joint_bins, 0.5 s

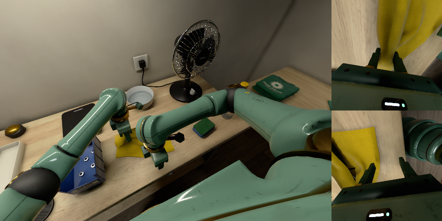R joints 63 29 -90 124 96 -113 41, 297 -78 46, 0 1 -100, -100 0 0, 66. L joints 53 1 -58 75 97 -136 18, 445 3 39, -11 3 -99, -99 1 11, 35. Torso joints 402. Base. Head -25 50. Camera 115 -33 554, 58 -27 -77, -42 -91 0

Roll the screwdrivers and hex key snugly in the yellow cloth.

121 157 140 128 124 137 93 126 111 140 122 164 77 154 124 68 129 128 128 128 128 128
